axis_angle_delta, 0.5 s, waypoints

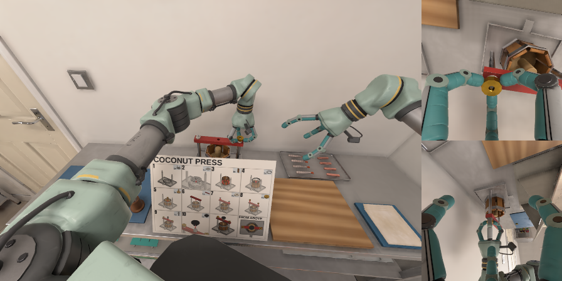R 630 -65 284, 0 56 -83, -86 42 28, 130, tips 0 -73 147, 63 36 147, -63 36 147. L 638 152 193, 1 0 -100, -86 52 -1, 28, tips 0 23 132, 19 -11 133, -19 -10 133. Base. Head 26 40. Camera 105 37 641, 68 33 -65, 44 -90 0

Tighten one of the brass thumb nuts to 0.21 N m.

right position: 0.0 0.0 0.0; gripper: 12.9; thumb: 0.0 0.0 -0.1; index: 0.0 0.0 0.0; middle: 0.1 0.0 0.0
left position: -0.1 -0.1 -0.1; rotation: 0.01 0.00 -1.00 68.2; gripper: 0.9; thumb: 0.0 -1.3 -0.7; index: -1.6 1.0 -1.2; middle: 1.7 0.9 -1.3
base: 0.0 0.0 0.0
